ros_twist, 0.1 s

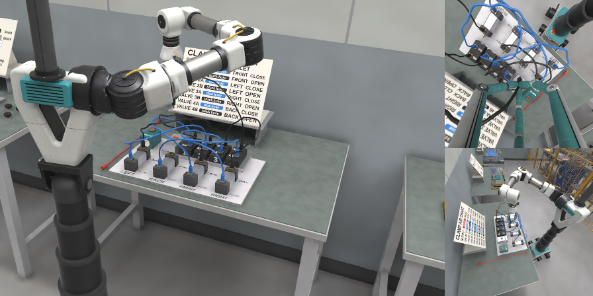R 492 -197 1154, 6 -2 -100, -1 100 -2, 3, tips 0 -8 200, 5 3 199, -8 5 200. Base. Camera -1025 -635 1803, 86 14 -48, 18 -98 5

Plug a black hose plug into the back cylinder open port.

twist: {linear: {x: 0.003, y: 0.019, z: -0.114}, angular: {x: 0.00, y: 0.00, z: 0.00}}
gripper: {position: 0.000}
thumb: {thumb_x: 0.000, thumb_y: 0.000, thumb_z: 0.000}
index: {index_x: 0.000, index_y: 0.000, index_z: 0.000}
middle: {middle_x: 0.000, middle_y: 0.000, middle_z: 0.000}
cmd_vel: {linear: {x: 0.000, y: 0.000}, angular: {z: 0.00}}
